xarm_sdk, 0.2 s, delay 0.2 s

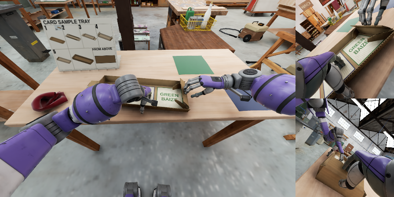R 502 -194 904, 5 57 -82, 7 81 58, 35, tips 15 23 124, 21 72 126, 4 73 126, -13 71 122. L 462 27 859, -4 1 -100, -96 27 4, 80, tips 15 1 124, 21 -94 125, 4 -94 125, -13 -95 122. Base. Camera 171 3 1273, 62 3 -78, 4 -100 0
right.set_servo_cartesian([501.8, -194.2, 903.9, 144.8, -0.1, 175.4])
right.set_gripper_position(306)
right.move_thumb(14.5, 23.0, 124.3)
right.move_index(21.3, 71.8, 125.9)
right.move_middle(4.0, 73.2, 126.0)
right.move_ring(-12.6, 70.8, 121.6)
left.set_servo_cartesian([462.1, 27.4, 859.4, 177.6, 0.2, -105.7])
left.set_gripper_position(710)
left.move_thumb(15.3, 1.0, 124.4)
left.move_index(21.5, -94.4, 124.8)
left.move_middle(4.1, -94.0, 125.3)
left.move_ring(-12.6, -94.9, 121.5)
base.move(0.0, 0.0, 0.0)

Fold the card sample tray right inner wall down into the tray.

right.set_servo_cartesian([501.8, -196.2, 904.8, 145.1, -0.2, 175.4])
right.set_gripper_position(322)
right.move_thumb(14.4, 22.9, 124.2)
right.move_index(21.8, 77.6, 126.6)
right.move_middle(3.4, 71.1, 124.9)
right.move_ring(-12.6, 71.3, 121.7)
left.set_servo_cartesian([460.2, 27.8, 851.6, 175.9, 0.0, -105.9])
left.set_gripper_position(723)
left.move_thumb(15.4, 0.9, 124.5)
left.move_index(21.5, -94.9, 124.8)
left.move_middle(4.1, -98.0, 126.3)
left.move_ring(-12.6, -95.1, 121.5)
base.move(-0.1, 0.1, 0.0)
